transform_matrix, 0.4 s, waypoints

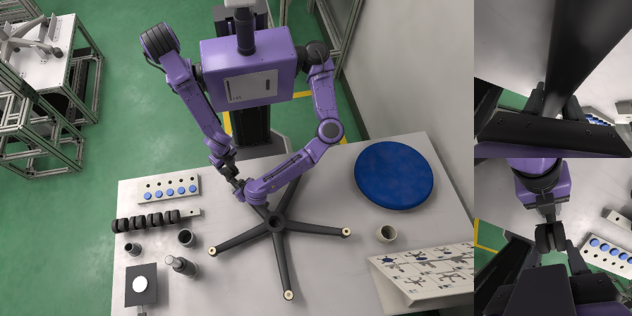R 357 -145 168, 0 0 -100, 59 -80 -1, 50. L 401 -114 27, -45 -33 -83, 59 -80 -1, 36. Base. Camera 862 -68 1211, -45 -3 -89, 13 99 -9
right matrix: 0.804 0.594 -0.004 0.357 0.594 -0.804 0.005 -0.145 0.000 -0.006 -1.000 0.168; gripper: 0.050
left matrix: 0.666 0.594 -0.452 0.401 0.496 -0.805 -0.326 -0.114 -0.557 -0.007 -0.830 0.027; gripper: 0.036
base: 0.000 0.000 0.000

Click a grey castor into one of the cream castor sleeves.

right matrix: 0.804 0.594 -0.003 0.357 0.594 -0.804 0.005 -0.145 0.000 -0.006 -1.000 0.156; gripper: 0.040
left matrix: 0.669 0.591 -0.450 0.402 0.491 -0.806 -0.329 -0.114 -0.558 -0.001 -0.830 0.027; gripper: 0.000
